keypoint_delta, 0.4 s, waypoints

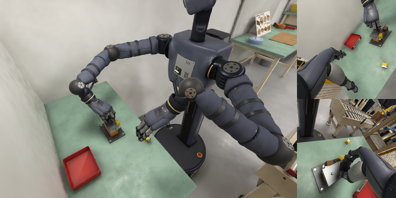R -230 615 526, 0 100 0, 95 0 -31, 25, tips 17 27 124, 25 69 125, 5 66 125, -10 43 56, -22 42 51. L 17 474 340, 0 100 0, 98 0 20, 96, tips 15 12 123, 21 -106 124, 4 -106 125, -13 -107 122, -28 -104 102. Base. Camera 737, -1 68 74, 100 1 0

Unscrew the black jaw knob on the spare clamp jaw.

R502498499467500511534500489t498479499i499514500m501516500r500498506l500498504 L501500500 B500500500
